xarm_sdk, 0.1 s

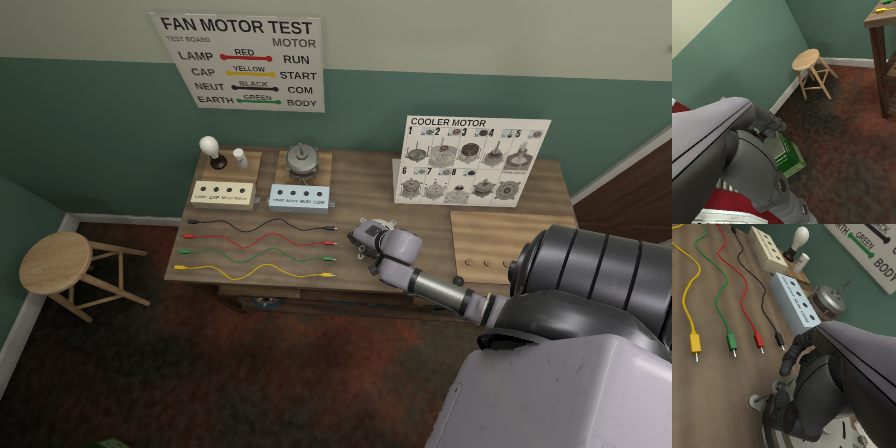R 304 -369 78, -1 0 -100, 96 -28 -1, 8, tips 15 30 109, 22 62 110, 5 44 73, -11 40 65, -27 37 58. L 265 414 197, 0 0 -100, -99 -14 0, 96, tips 15 12 123, 26 -105 124, 5 -106 125, -16 -106 122, -40 -102 103. Base. Head -57 65. Camera 193 -51 953, 23 -35 -91, -84 -54 0
right.set_servo_cartesian([303.6, -369.3, 77.5, -179.6, 0.1, 73.6])
right.set_gripper_position(67)
right.move_thumb(15.3, 30.5, 108.6)
right.move_index(22.3, 62.5, 109.8)
right.move_middle(5.0, 43.6, 72.7)
right.move_ring(-11.3, 40.2, 64.6)
right.move_little(-27.0, 37.4, 58.1)
left.set_servo_cartesian([265.0, 414.2, 197.5, 179.7, 0.0, -82.0])
left.set_gripper_position(850)
left.move_thumb(15.0, 12.0, 123.1)
left.move_index(25.9, -105.5, 124.4)
left.move_middle(5.0, -106.2, 125.3)
left.move_ring(-16.1, -106.3, 121.7)
left.move_little(-39.7, -102.0, 103.2)
base.move(0.0, 0.0, 0.0)
head.move(-57.0, 65.0)

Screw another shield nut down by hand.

right.set_servo_cartesian([306.4, -369.3, 78.3, -180.0, -0.1, 99.8])
right.set_gripper_position(60)
right.move_thumb(15.3, 30.1, 108.6)
right.move_index(22.1, 62.0, 109.8)
right.move_middle(5.0, 43.4, 74.0)
right.move_ring(-11.4, 40.3, 66.0)
right.move_little(-27.1, 37.7, 59.4)
left.set_servo_cartesian([265.4, 414.2, 197.5, 179.8, 0.1, -82.0])
left.move_thumb(15.0, 11.9, 123.1)
left.move_index(25.9, -105.4, 124.4)
base.move(-0.1, -0.1, 0.0)
